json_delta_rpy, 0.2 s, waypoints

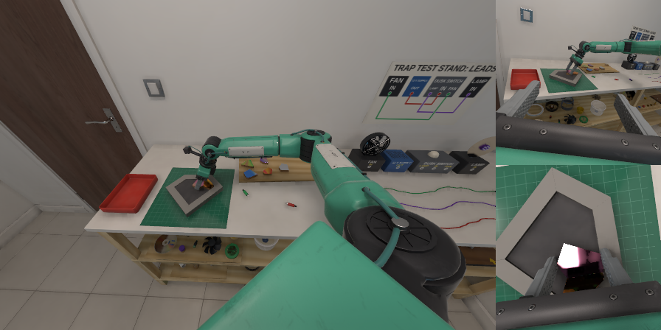R 676 -193 896, 26 34 -90, 80 -60 0, 64. L 364 393 1134, 43 -90 -7, -90 -43 2, 110. Base. Head -37 41. Camera 121 -51 1454, 60 -46 -66, -61 -79 0

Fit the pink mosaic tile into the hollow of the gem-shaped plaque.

{"right": {"position": {"x": 0.2, "y": -0.6, "z": -2.1}, "grip": 0.48}, "left": {"position": {"x": -0.2, "y": 0.0, "z": 0.0}, "rotation": {"roll": 0.0, "pitch": -0.1, "yaw": 0.0}}}
